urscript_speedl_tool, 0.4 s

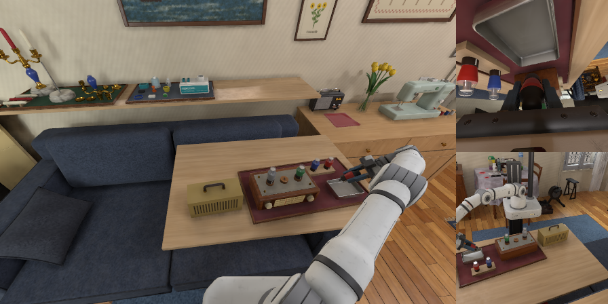R 554 638 552, -76 65 6, -9 -1 -100, 35. Base. Head 0 41. Camera 745, 0 66 75, 100 0 0

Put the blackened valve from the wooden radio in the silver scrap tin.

speedl(in_tool([0.044, -0.001, 0.024, 0.02, -0.08, 0.00]), a=5)
rq_move(187)
set_base([0.000, 0.000, 0.000])
set_head([0.00, 0.00])
